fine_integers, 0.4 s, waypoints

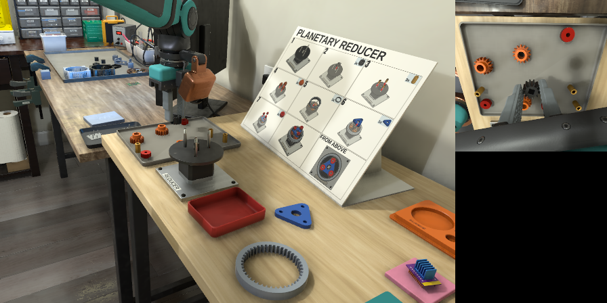R 508 459 69, 0 0 -100, 94 35 0, 26. Camera 255 -378 394, 39 81 -43, 91 -41 5
50766,45929,6866,17872,25836,19,2617

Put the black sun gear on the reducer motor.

50819,44925,10022,17306,26231,-29,0
